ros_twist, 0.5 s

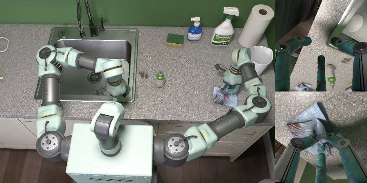R 456 -525 943, -20 4 -98, 34 -94 -10, 2, tips 0 -9 148, 7 4 148, -8 5 149. L 335 20 1069, 0 0 -100, 54 84 0, 46, tips 0 31 147, 27 -15 146, -27 -15 146. Camera -235 -117 2169, 48 4 -88, 4 -100 -2

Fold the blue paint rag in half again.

right_twist: {linear: {x: 0.001, y: 0.001, z: -0.004}, angular: {x: 0.01, y: 0.02, z: 0.00}}
right_gripper: {position: 0.017}
right_thumb: {thumb_x: 0.000, thumb_y: -0.005, thumb_z: 0.002}
right_index: {index_x: 0.005, index_y: 0.003, index_z: 0.003}
right_middle: {middle_x: -0.006, middle_y: 0.002, middle_z: 0.002}
left_twist: {linear: {x: -0.001, y: 0.000, z: 0.000}, angular: {x: 0.00, y: 0.00, z: 0.00}}
left_gripper: {position: 0.046}
left_thumb: {thumb_x: 0.000, thumb_y: 0.000, thumb_z: 0.000}
left_index: {index_x: 0.000, index_y: 0.000, index_z: 0.000}
left_middle: {middle_x: 0.000, middle_y: 0.000, middle_z: 0.000}
